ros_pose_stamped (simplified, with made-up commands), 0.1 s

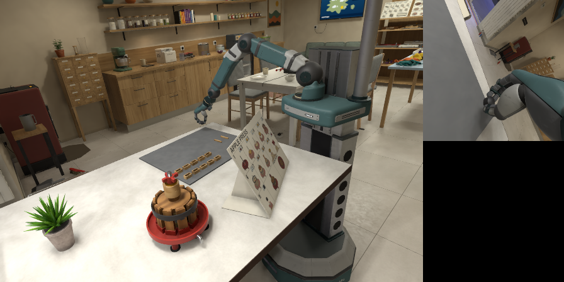R 365 -591 84, -15 -14 -98, 68 -74 0, 16, tips 15 31 124, 24 62 125, 7 63 126. Base. Camera 952 849 656, -37 -83 -42, -89 44 -9
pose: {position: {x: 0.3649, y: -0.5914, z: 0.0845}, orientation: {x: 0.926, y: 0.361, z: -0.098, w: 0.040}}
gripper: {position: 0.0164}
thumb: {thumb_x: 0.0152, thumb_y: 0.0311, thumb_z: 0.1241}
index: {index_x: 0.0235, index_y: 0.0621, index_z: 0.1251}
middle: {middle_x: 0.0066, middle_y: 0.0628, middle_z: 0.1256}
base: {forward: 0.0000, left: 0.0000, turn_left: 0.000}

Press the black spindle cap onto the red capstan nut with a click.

pose: {position: {x: 0.3919, y: -0.5377, z: 0.1033}, orientation: {x: 0.912, y: 0.397, z: -0.097, w: 0.044}}
gripper: {position: 0.0012}
thumb: {thumb_x: 0.0162, thumb_y: 0.0481, thumb_z: 0.1191}
index: {index_x: 0.0225, index_y: 0.0541, index_z: 0.1231}
middle: {middle_x: 0.0056, middle_y: 0.0528, middle_z: 0.1216}
